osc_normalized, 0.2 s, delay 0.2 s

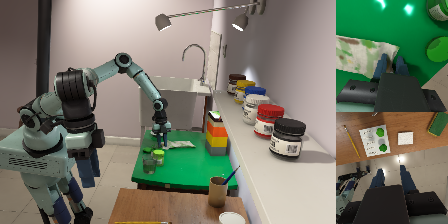R 303 -636 285, 18 0 -98, 0 -100 0, 39. L 437 303 -14, 11 -6 -99, -95 -30 -9, 24. Camera 490 -1308 668, -2 96 -29, 100 4 6

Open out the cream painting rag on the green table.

[0.000, 0.000, 0.000, 0.000, 0.000, 0.000, 0.17, 0.010, 0.002, 0.104, -0.005, 0.034, 0.358, 0.06]
